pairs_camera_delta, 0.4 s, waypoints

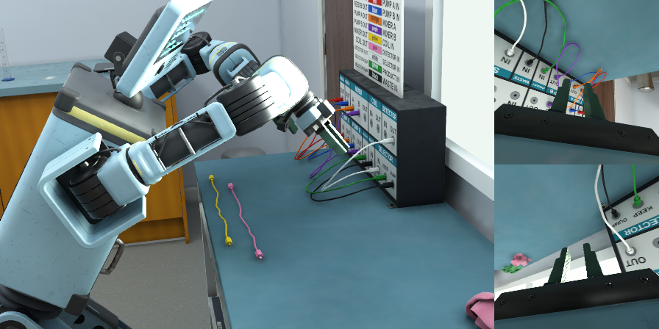R 222 -38 1655, 66 75 3, 33 -32 89, 24. L 111 -99 1900, 49 55 68, -72 -19 67, 24. Base. Camera 1540, -6 -95 -32

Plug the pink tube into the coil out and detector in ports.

R: position x=-86 y=+66 z=-49 rotation rx=+1.6 ry=+24.9 rz=+8.1 | L: position x=-68 y=+41 z=+6 rotation rx=-1.4 ry=-21.4 rz=-7.2
